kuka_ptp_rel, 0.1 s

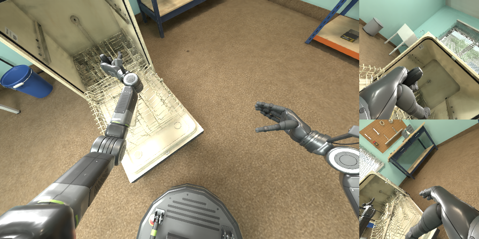R joints 23 44 -3 113 92 -36 37, 561 -191 375, 10 97 -24, 98 -14 -15, 96, tips 15 -12 123, 21 106 124, 4 106 125, -13 107 122, -28 104 102. L joints 65 18 -9 60 107 57 -2, 793 504 423, 93 37 5, 37 -93 -6, 24, tips 13 0 123, 20 -39 67, 5 -38 66, -8 -37 59, -17 -30 69. Torso joints 6. Camera 329 18 800, 38 17 -91, 18 -98 -11

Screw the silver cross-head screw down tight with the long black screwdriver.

R: PTP_REL {A1 -0.02, A2 -0.09, A3 -0.06, A4 -0.16, A5 0.07, A6 -0.02, A7 -0.19}
L: PTP_REL {A1 -2.32, A2 2.79, A3 -0.52, A4 2.65, A5 2.90, A6 -6.09, A7 0.31}
L: GRIP(25.9)
